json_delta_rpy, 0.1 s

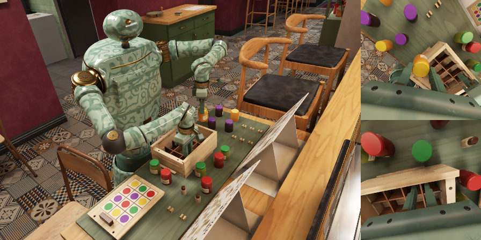R 478 -72 86, 0 0 -100, 2 -100 0, 20. L 418 134 189, 0 0 -100, 52 -85 0, 41. Base. Camera 1014 -724 813, -55 63 -55, 78 62 -7

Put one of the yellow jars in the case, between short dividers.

{"right": {"position": {"x": -7.6, "y": -9.5, "z": 8.6}, "rotation": {"roll": 0.5, "pitch": -1.1, "yaw": 3.2}}, "left": {"position": {"x": 6.8, "y": -15.1, "z": 3.1}, "rotation": {"roll": -0.2, "pitch": -0.1, "yaw": -4.0}, "grip": 0.28}}
